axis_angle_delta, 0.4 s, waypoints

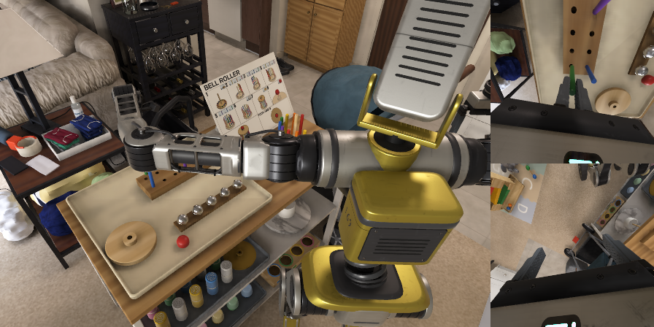R 298 -358 294, 0 0 -100, 0 100 0, 110. L 330 651 166, 0 0 -100, -83 -56 0, 11. Base. Camera -483 281 858, 74 2 -67, 3 -100 0

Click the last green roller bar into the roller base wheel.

left position: 1.7 -15.7 1.5; rotation: 0.04 0.02 1.00 4.6; gripper: 0.0
base: 0.0 0.0 0.0
